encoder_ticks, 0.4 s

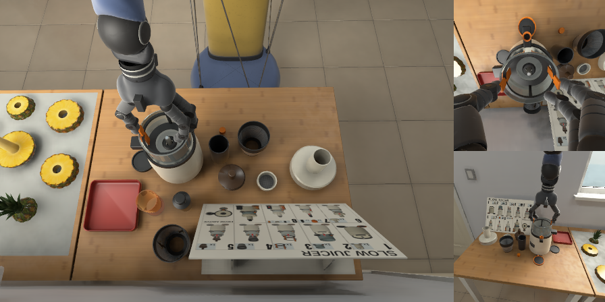R joints 126 35 -122 112 -66 12 80, 765 -181 249, 20 1 -98, 9 100 3, 94, tips 0 -64 177, 15 64 178, -15 41 177. Torso joints 604. Base. Camera 1046 -14 855, -35 -2 -94, -1 100 -2
3486,2446,657,3328,1298,2187,2954,94,0,-64,177,15,64,178,-15,41,177,604,0,0,2048

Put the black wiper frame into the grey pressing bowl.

3486,2446,657,3326,1297,2188,2953,98,0,-67,177,15,66,178,-15,44,177,604,0,0,2048
